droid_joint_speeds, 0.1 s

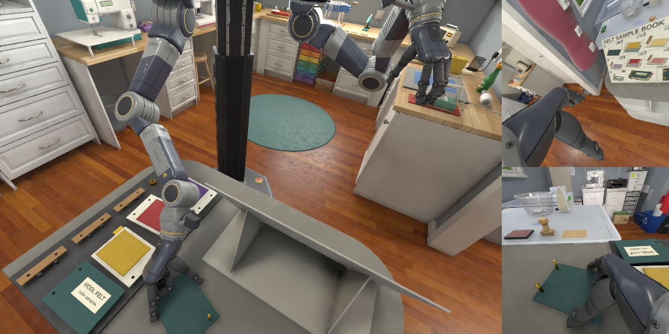R joints 31 48 -75 50 -1 -42 122, 708 -256 11, 53 30 -79, 50 -87 0, 72, tips 15 -12 123, 15 106 124, 6 44 75, -10 40 67, -21 39 60. L joints 58 70 -31 106 58 -115 15, 451 348 377, 0 0 -100, -100 0 0, 96, tips 15 12 123, 21 -106 124, 4 -106 125, -13 -107 122, -28 -104 102. Torso joints 567. Base. Camera 901 -167 597, -70 20 -69, 21 97 7

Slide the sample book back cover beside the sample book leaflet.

[0.00, 0.00, 0.00, 0.00, 0.00, 0.00, 0.00, 0.31, 0.003, 0.022, 0.004, 0.000, -0.020, 0.004, 0.000, 0.000, 0.000, 0.000, 0.000, 0.000, 0.000, 0.000, 0.000, 0.00, 0.00, 0.00, 0.00, 0.00, 0.00, 0.00, 0.00, 0.000, 0.000, 0.000, 0.000, 0.000, 0.000, 0.000, 0.000, 0.000, 0.000, 0.000, 0.000, 0.000, 0.000, 0.000, 0.000, 0.000, 0.000, 0.00]
